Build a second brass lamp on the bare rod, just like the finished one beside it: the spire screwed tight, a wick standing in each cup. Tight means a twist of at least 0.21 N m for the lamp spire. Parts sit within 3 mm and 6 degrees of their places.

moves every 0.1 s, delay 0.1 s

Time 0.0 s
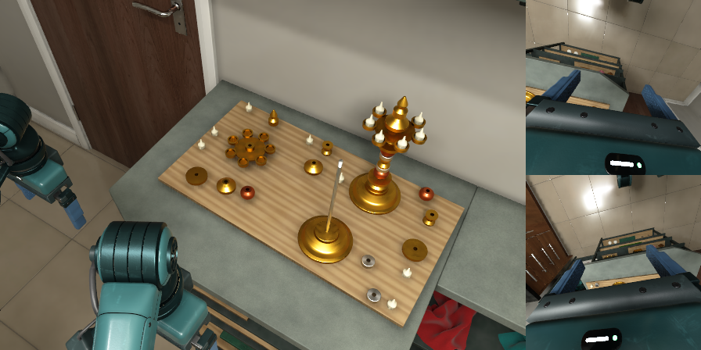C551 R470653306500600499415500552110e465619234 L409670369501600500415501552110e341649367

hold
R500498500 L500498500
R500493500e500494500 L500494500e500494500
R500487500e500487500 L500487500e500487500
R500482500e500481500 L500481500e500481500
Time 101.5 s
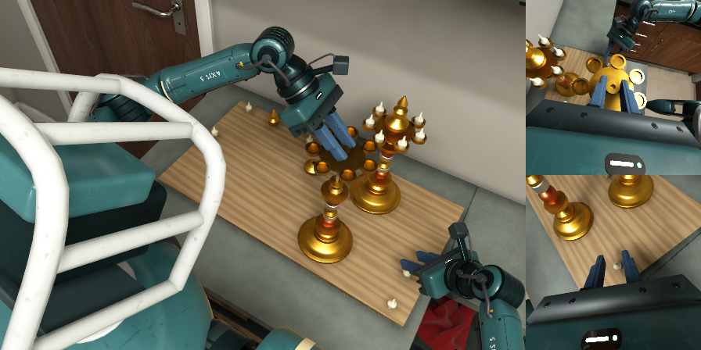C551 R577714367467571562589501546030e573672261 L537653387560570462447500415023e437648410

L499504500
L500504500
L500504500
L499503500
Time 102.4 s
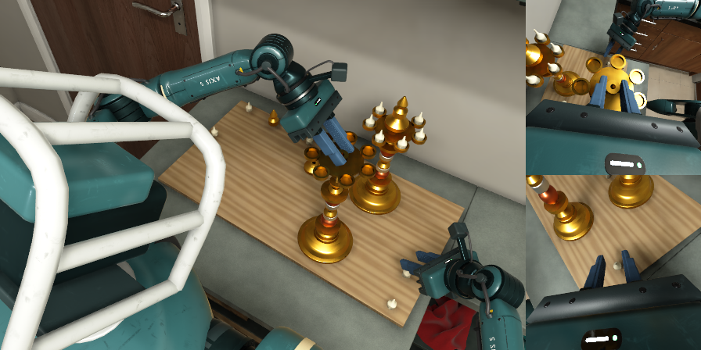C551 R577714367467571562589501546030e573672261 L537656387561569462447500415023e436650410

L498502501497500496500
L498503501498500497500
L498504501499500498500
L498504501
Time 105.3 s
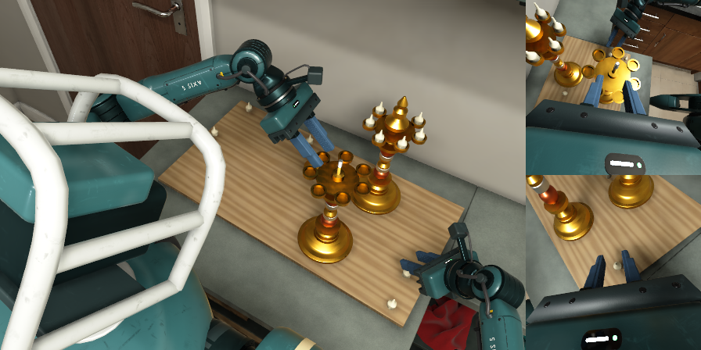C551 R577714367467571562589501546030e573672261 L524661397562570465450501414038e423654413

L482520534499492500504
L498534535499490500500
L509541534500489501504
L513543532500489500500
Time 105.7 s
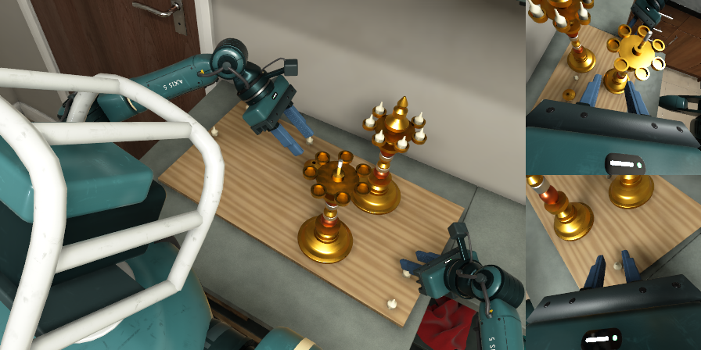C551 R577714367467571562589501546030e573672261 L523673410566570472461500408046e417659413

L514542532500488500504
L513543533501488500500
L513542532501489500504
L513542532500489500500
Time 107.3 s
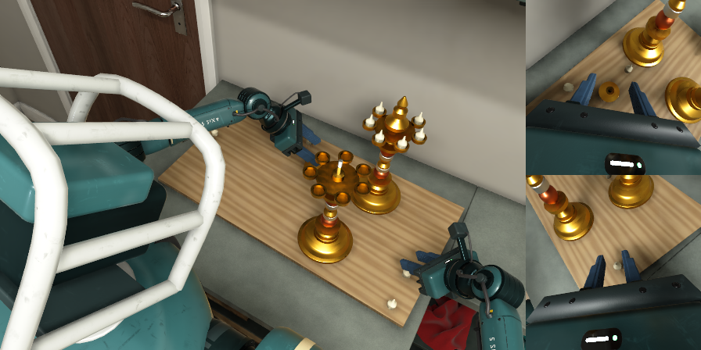C551 R577714367467571562589501546030e573672261 L535712441571570497496499400060e430671406

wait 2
L500509499
L500517499
L500522500
L500521500
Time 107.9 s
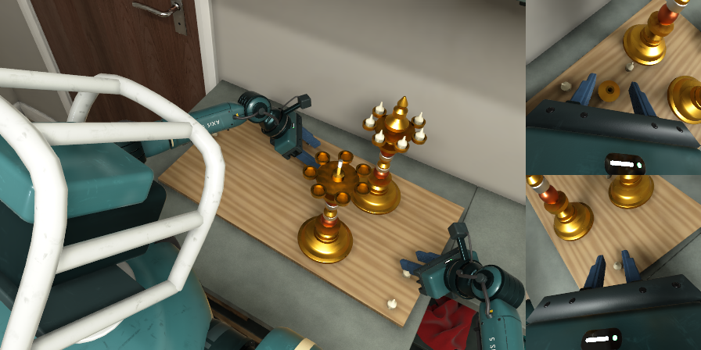C551 R577714367467571562589501546030e573672261 L535717441571570497496499400060e431673404

L500520500
L500516500
L500510500
hold
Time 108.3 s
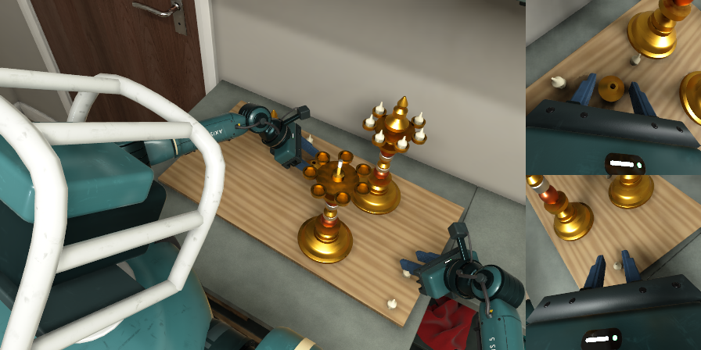C551 R577714367467571562589501546030e573672261 L535725441571570497496499400060e433676402

hold
L500499500500500500475
hold
hold
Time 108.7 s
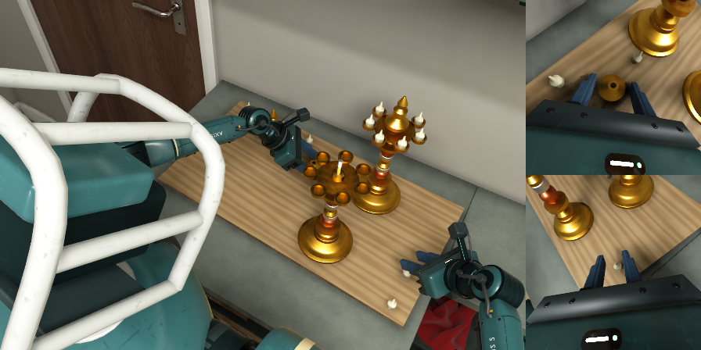C551 R577714367467571562589501546030e573672261 L535725441571570497496499400053e433676402

hold
hold
hold
L500488500
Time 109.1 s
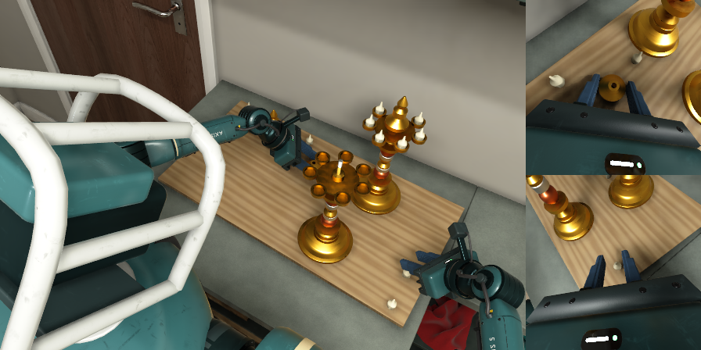C551 R577714367467571562589501546030e573672261 L535725441571570497496499400048e433676402

L499475500
L499460498501501499500
L498452493500502499500
L496449485500505500500
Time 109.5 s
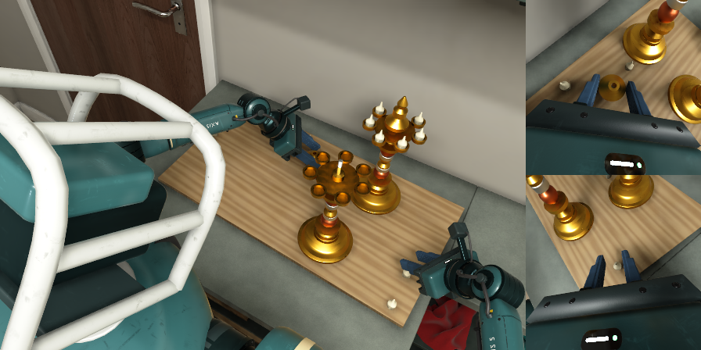C551 R577714367467571562589501546030e573672261 L534707439572570496494500400048e428671407

L494451478500508500500
L493453474500510500500
L493454473500510500500
L493453472499510500500
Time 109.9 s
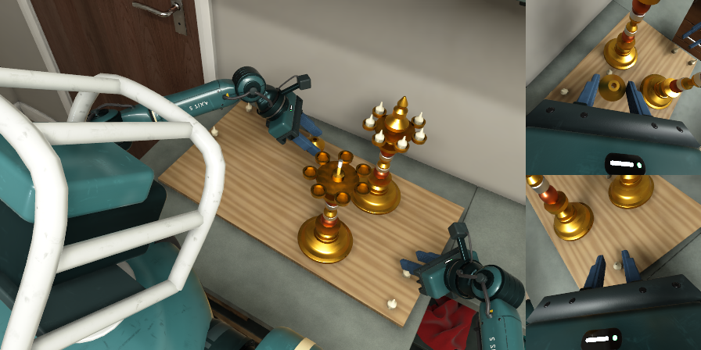C551 R577714367467571562589501546030e573672261 L532690429570570488483500402048e423664411

L493452471499510500500
L493453470500511500500
L493454470500511500500
L494456468500510500500
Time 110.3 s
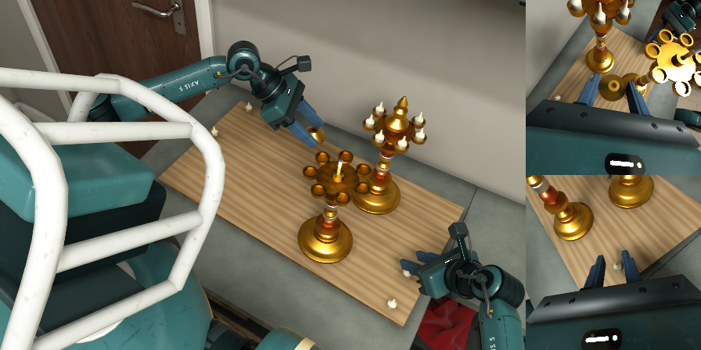C551 R577714367467571562589501546030e573672261 L528670416567570477468500405048e422656413

L495459464500509499500
L497466460499508499500
L499473459499507500500
L501484467500505500500
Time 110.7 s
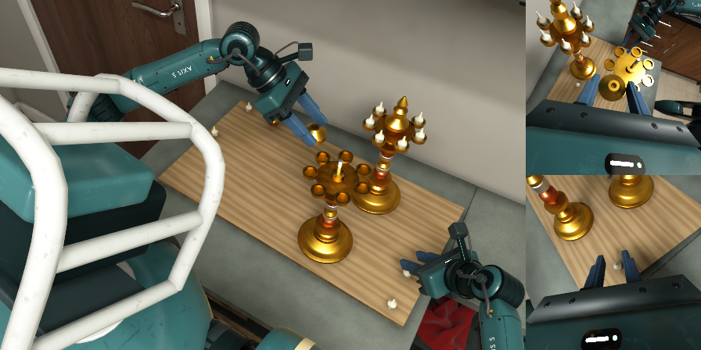C551 R577714367467571562589501546030e573672261 L527655400565570469457500410048e424650414

L502493476
L501499486
L501499493
hold
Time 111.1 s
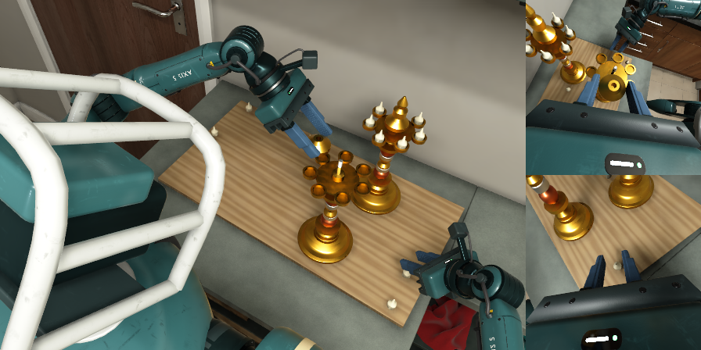C551 R577714367467571562589501546030e573672261 L527654393564570468455501411048e425650414

L500500499500501500500
hold
hold
hold
L511500495
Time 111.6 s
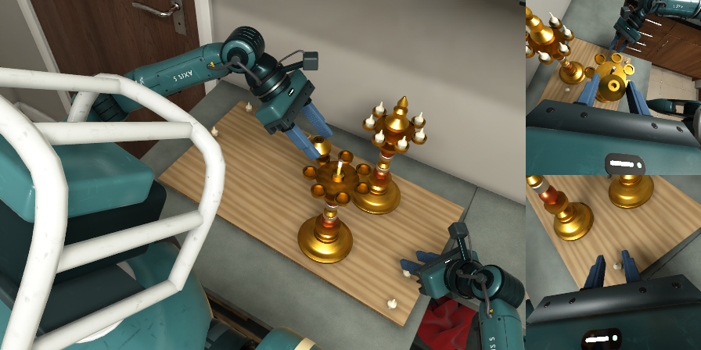C551 R577714367467571562589501546030e573672261 L527654392564570468454501411048e425650414

L521501490
L525501487
L521501489
L512502494
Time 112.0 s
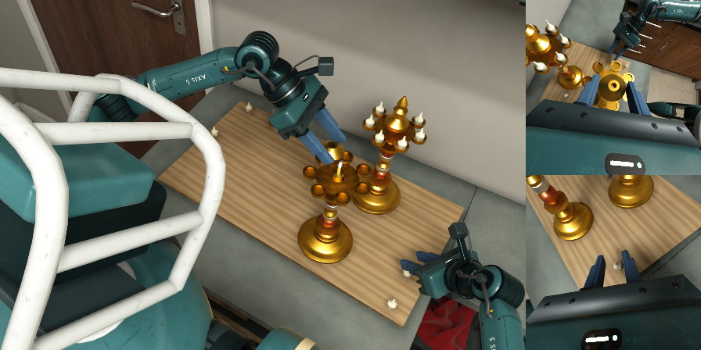C551 R577714367467571562589501546030e573672261 L536655388563570467454500411048e434648411

L504503499
L500504500
L499504500
L499505500
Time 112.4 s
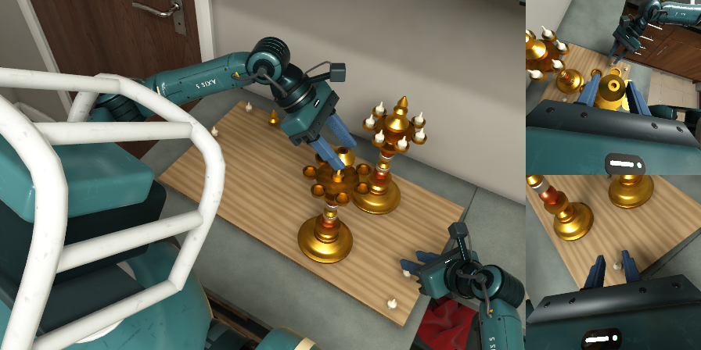C551 R577714367467571562589501546030e573672261 L537656387564570468454500411048e434649411

L500506500
hold
hold
hold
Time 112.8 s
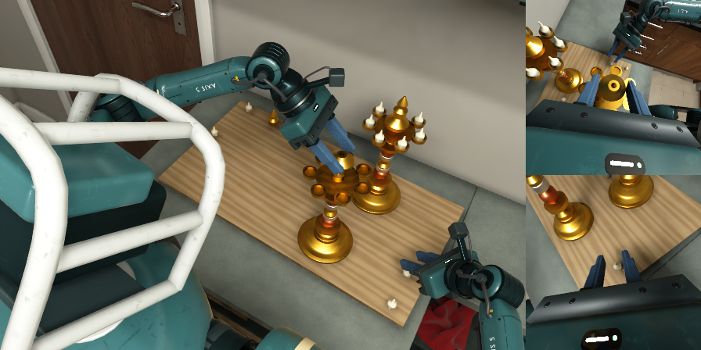C551 R577714367467571562589501546030e573672261 L537658387564570468454500411048e434650411

L499500500499500499500
L499501501498500497500
L498503501498500496500
L498504500498500496500
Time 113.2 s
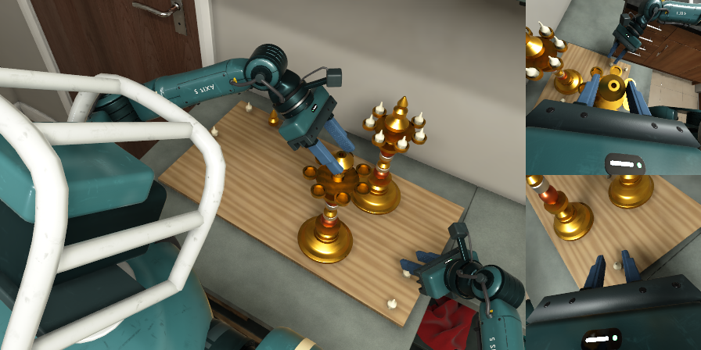C551 R577714367467571562589501546030e573672261 L537659388566567466454500411048e432653411

L499505501
L499505501
L499505500501500501500
L499505500502500503500
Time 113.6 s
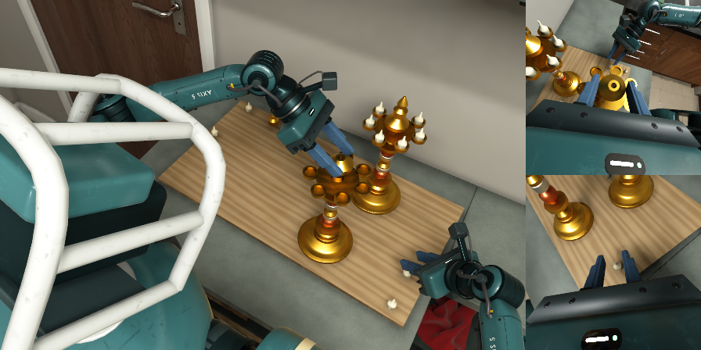C551 R577714367467571562589501546030e573672261 L537661388567565466454500411048e431655411

L500504500502500504500
hold
hold
hold
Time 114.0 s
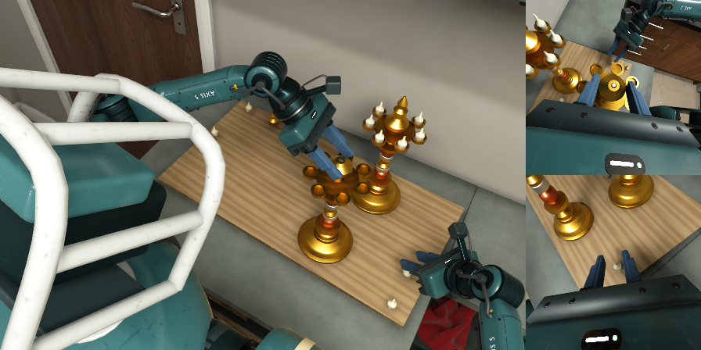C551 R577714367467571562589501546030e573672261 L537662388565568467454500411048e432653411

L500503500500500501500
L500508500501500502500
L500509500
L500508499
hold
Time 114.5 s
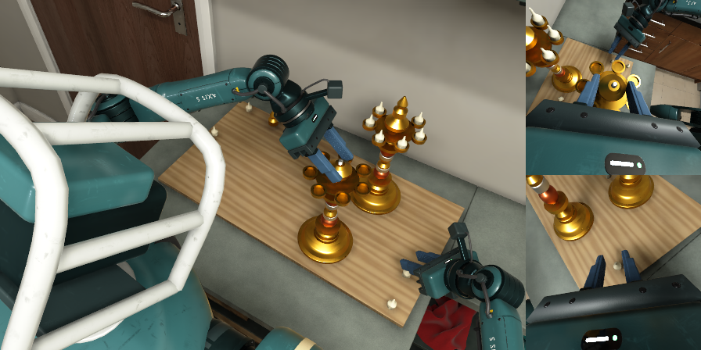C551 R577714367467571562589501546030e573672261 L538665388564570468454500411048e433654411

hold
hold
L500500500500500500514
L500500500500500500510
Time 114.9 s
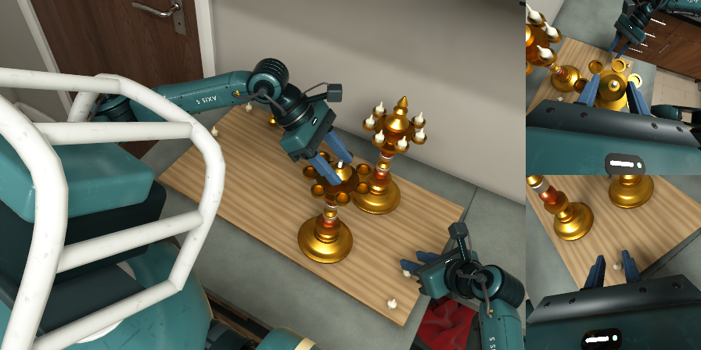C551 R577714367467571562589501546030e573672261 L538666387564570468454500411048e433655411

hold
hold
L495498503
L485493508
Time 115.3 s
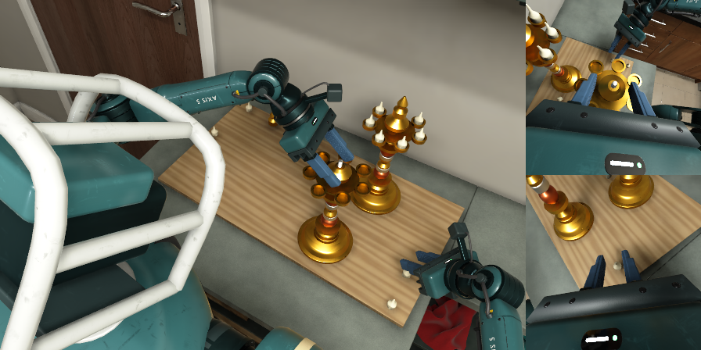C551 R577714367467571562589501546030e573672261 L537665388564570468454500411058e432654411

L477489517500498500500
L472488526500495500500
L475496536500491500503
L484510542499486500500
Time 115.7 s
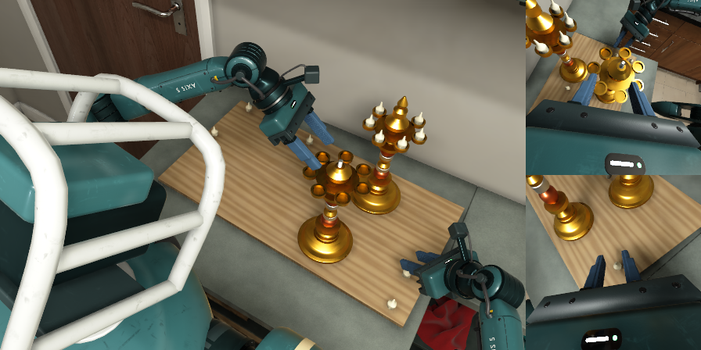C551 R576714367467571562589501546030e573672261 L525662401567570474464501407061e421653414

L491522546499482500494
L493527547500481500500
L492527547500481500490
L491527546500482500500
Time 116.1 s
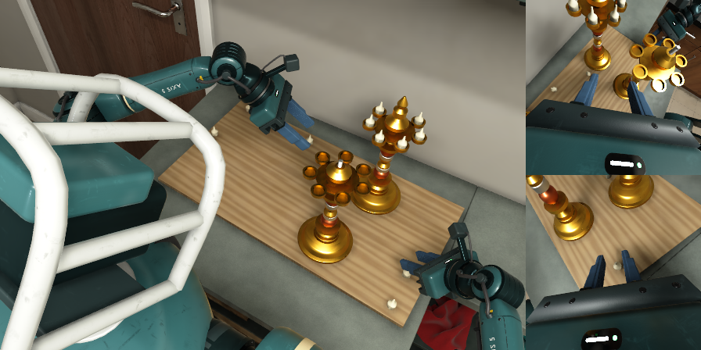C551 R577714367467571562589501546030e573672261 L522673421572570493491499400051e413657414

L491528546500482501500
L492527547500481501500
L491527547501481500496
L490527546501481500500
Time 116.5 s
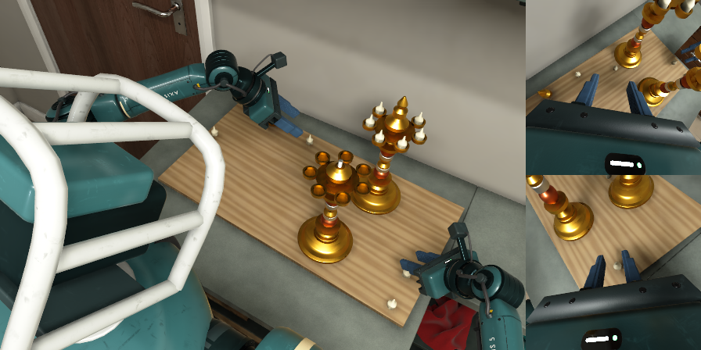C551 R577714367467571562589501546030e573672261 L519684439571570510515499401047e409661413

L490527546500481500500
L491527546500482500500
L491527546500482500496
L490527546500481500500
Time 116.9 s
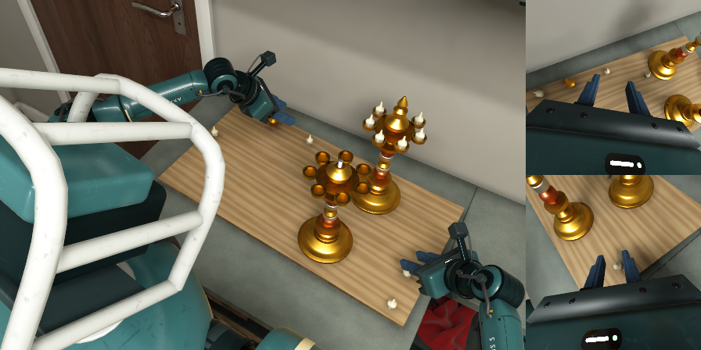C551 R577714367467571562589501546030e573672261 L514697461564570531544499410043e411664412

L490526545501481500500
L490525543501482500500
L492522536500485500500
L494515525500489500500
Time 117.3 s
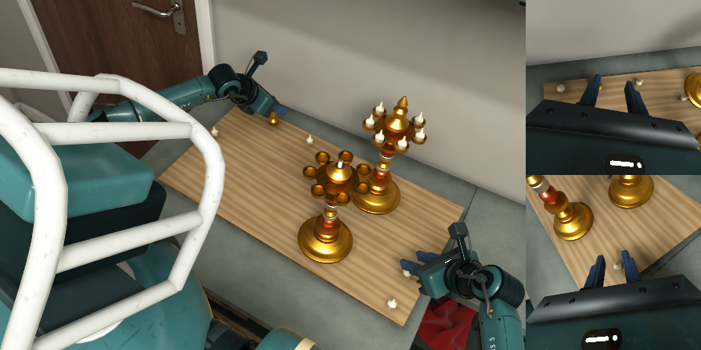C551 R577714367467571562589501546030e573672261 L511707477556570544563498422043e418666411

L497508515501493500503
L498504508
L500502504500498500497
L500501502
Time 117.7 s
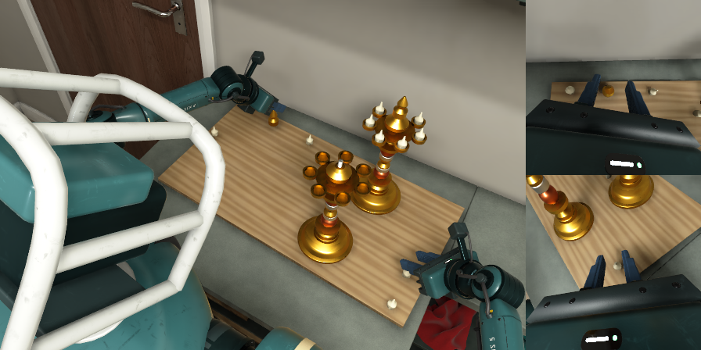C551 R577714367467571562589501546030e573672261 L510709481553570548568499427040e420667410

hold
hold
L500500500
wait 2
L500507500
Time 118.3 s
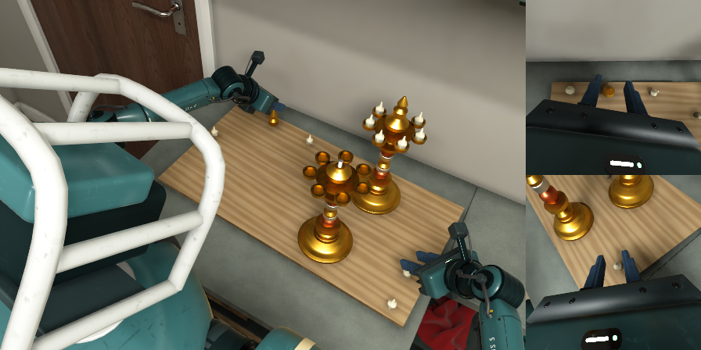C551 R577714367467571562589501546030e573672261 L510709481552570548568499427040e421667410

L500515500
L500520500
L500520500
L500521500
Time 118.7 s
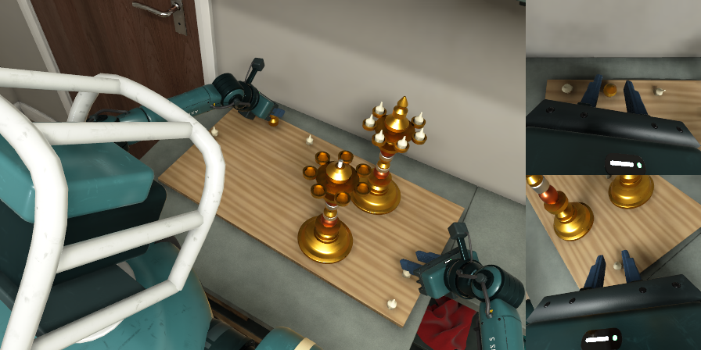C551 R577714367467571562589501546030e573672261 L510718482553570548568499427040e422669409

L500520500
L500519500
L501515500
L500509500
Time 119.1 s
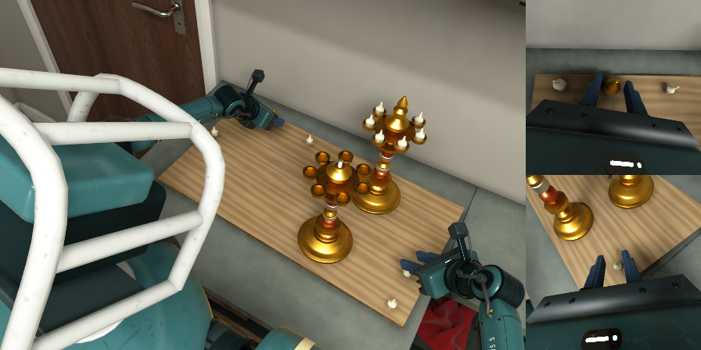C551 R577714367467571562589501546030e573672261 L510725482553570548568499427040e425672407

hold
hold
L500500500500500500475
hold
hold
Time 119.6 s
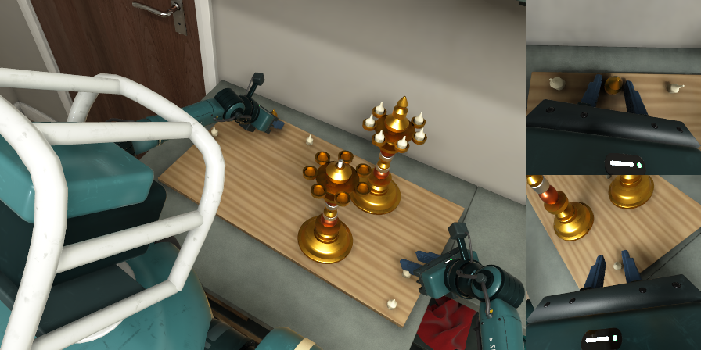C551 R577714367467571562589501546030e573672261 L510725482552570548569499427036e425672407

hold
hold
hold
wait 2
L500487500
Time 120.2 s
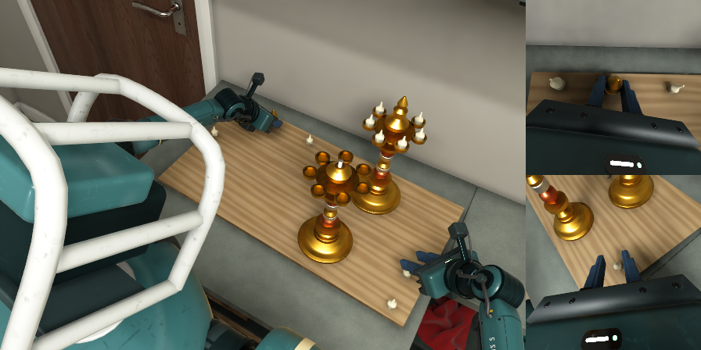C551 R577714367467571562589501546030e573672261 L510725482552570548569499427027e425672407

L500473499500501500500
L501460494500502500500
L503454485500505500500
L507458472500510500500
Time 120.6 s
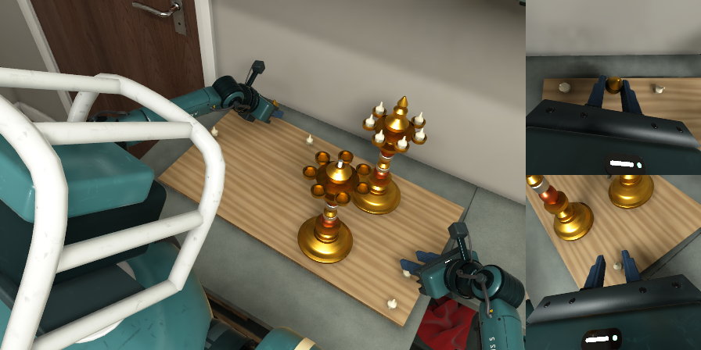C551 R577714367467571562589501546030e573672261 L510710478554570546566499425027e419668410

L509464460500514500500
L511469453500516500500
L511470452500516500500
L511470451499516500500
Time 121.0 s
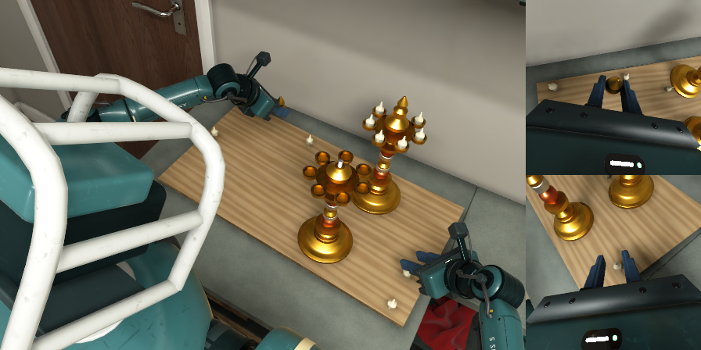C551 R577714367467571562589501546030e573672261 L514696460563570534548500412027e411665412

L511469451499517500500
L511469451500517500500
L510470452500517500500
L510470451500517500500
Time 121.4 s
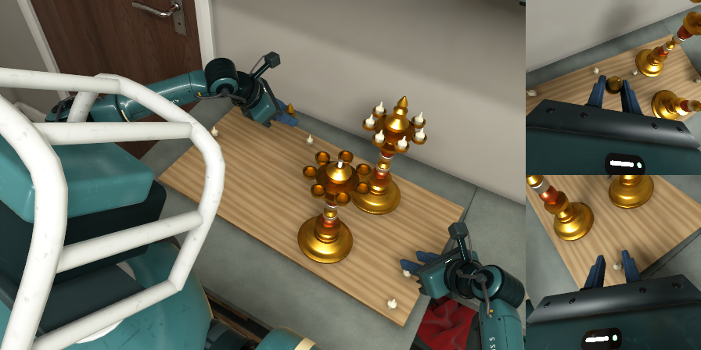C551 R577714367467571562589501546030e573672261 L519683439569570518526500403027e409661413

L510470451499517500500
L511469450499517500500
L510469451500516499500
L510470451500516499500
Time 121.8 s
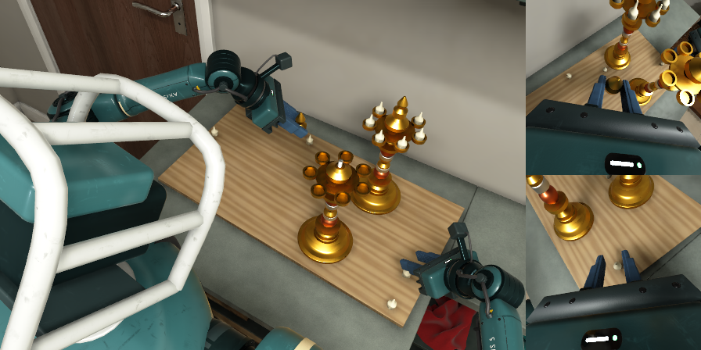C551 R577714367467571562589501546030e573672261 L523670418572570501502500400027e413657414

L509471452500516500500
L509470453500516500500
L508472455500515500500
L506479466499511500500
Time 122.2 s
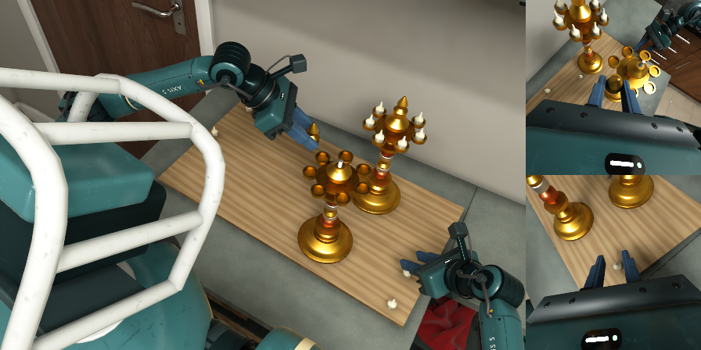C551 R577714367467571562589501546030e573672261 L526658398570570485479500402027e420652414

L504486478499508500500
L502493488500505500500
L501496494
L500498497
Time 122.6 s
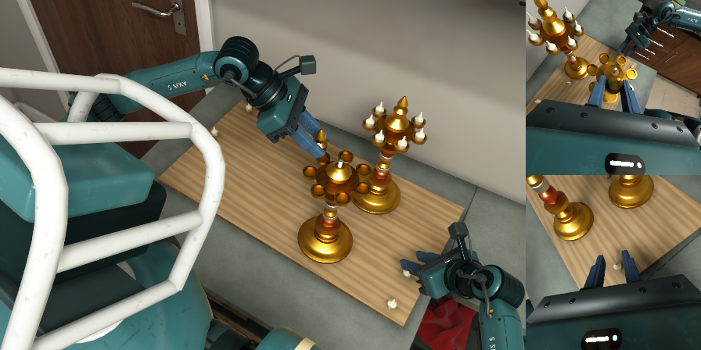C551 R577714367467571562589501546030e573672261 L527654391568570479471500404027e424650414

hold
L500500500
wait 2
L510501497
L520502494
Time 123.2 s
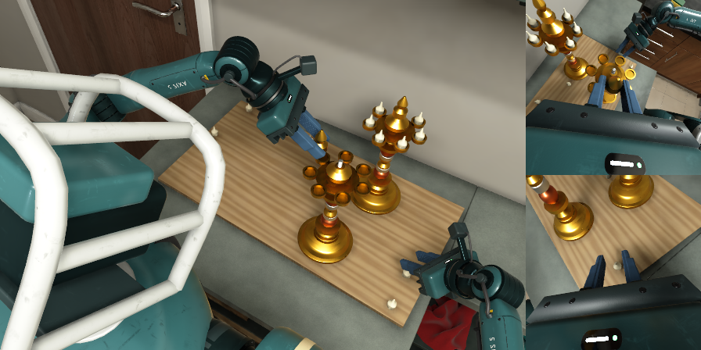C551 R577714367467571562589501546030e573672261 L528654391568570479471500404027e425649414

L524503493
L521502494
L512503497
L504503499
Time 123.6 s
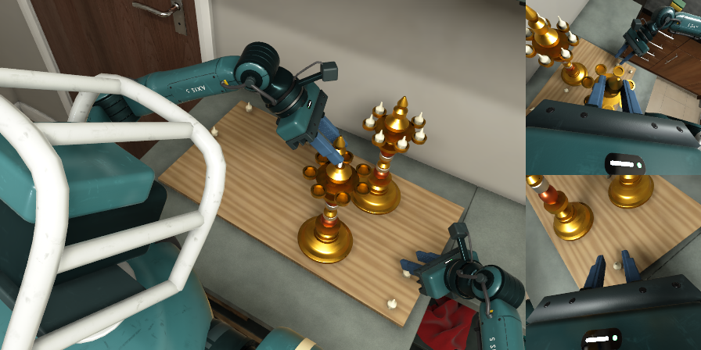C551 R577714367467571562589501546030e573672261 L537655388568570479471500404027e433649412

L500504500
L499505500
L500506500
L500505500
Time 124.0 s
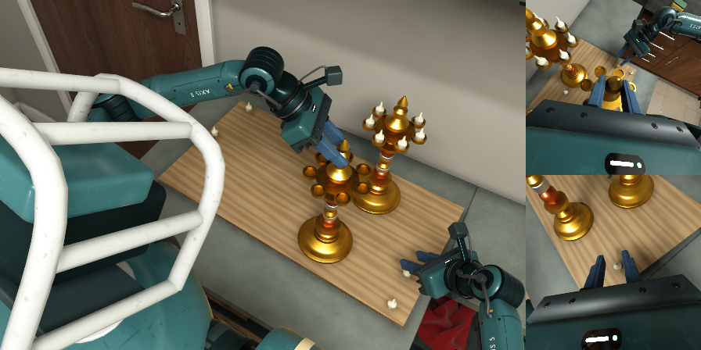C551 R577714367467571562589501546030e573672261 L537657388568570479471500404027e432650412

L500503500
hold
hold
hold
L500501500
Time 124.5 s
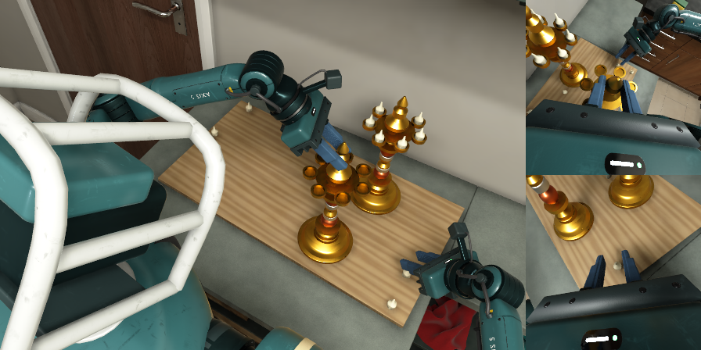C551 R577714367467571562589501546030e573672261 L537658388568570479471500404027e432651412

L500502500
L500503500
L500503500
hold
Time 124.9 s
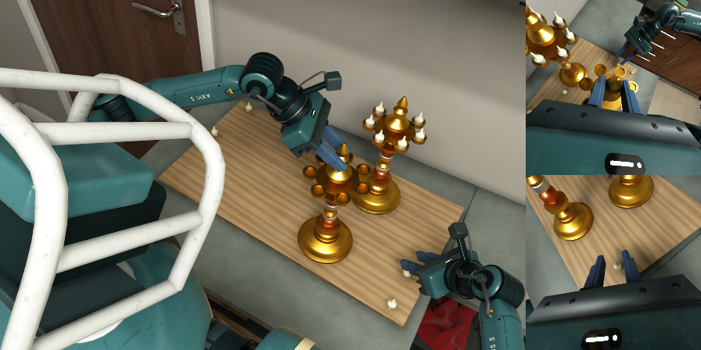C551 R577714367467571562589501546030e573672261 L537659388568570479471500404027e432651412

hold
hold
L500499500500500500515
L500499500500500500511
hold
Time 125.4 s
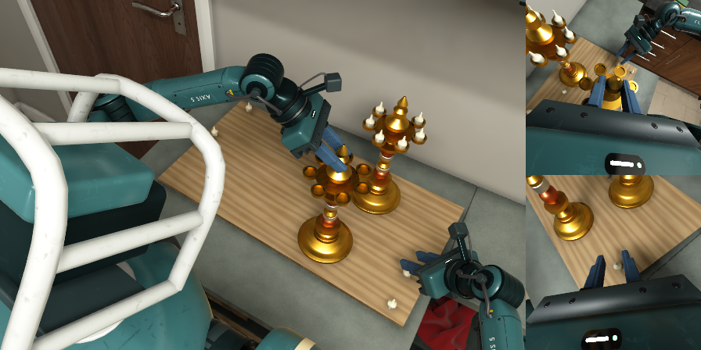C551 R577714367467571562589501546030e573672261 L537659388568570479471500404038e432651412

hold
L500501500501500502500
L499502500502500505500
L499502500503500510500
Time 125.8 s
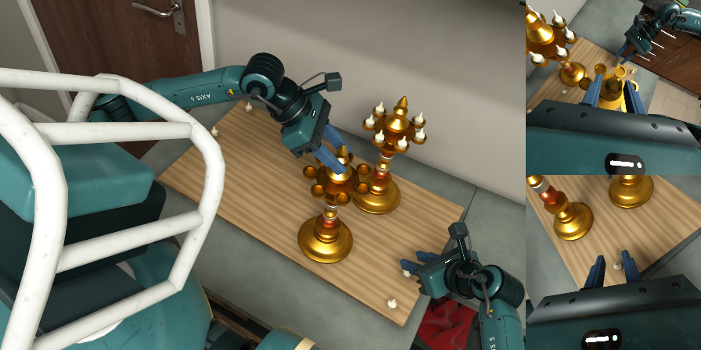C551 R577714367467571562589501546030e573672261 L537659388567572480471500404038e433650411

L500503500504500514500
L500502500504501516500
L499502500505500517500
L498502500505500517500
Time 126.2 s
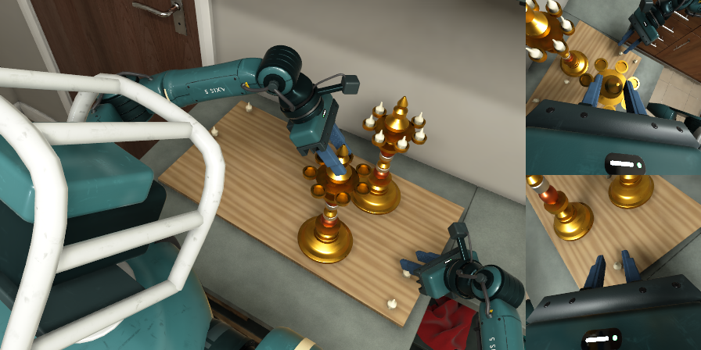C551 R577714367467571562589501546030e573672261 L537661388550585484470499405038e442641409

L498502500506500517500
L499501500506500517500
L499501500506500517500
L498501500505500517500
